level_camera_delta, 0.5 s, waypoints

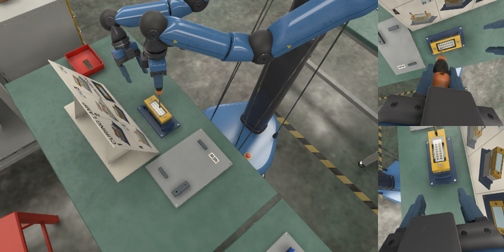R -165 872 705, 37 82 -44, -76 0 -65, 68. L -67 727 572, 0 100 -1, -19 1 98, 31. Base. Camera 1824, 5 88 48, 100 -5 0

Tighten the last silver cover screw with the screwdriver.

R500500500500500500500 L491501513500458501470 B500500500
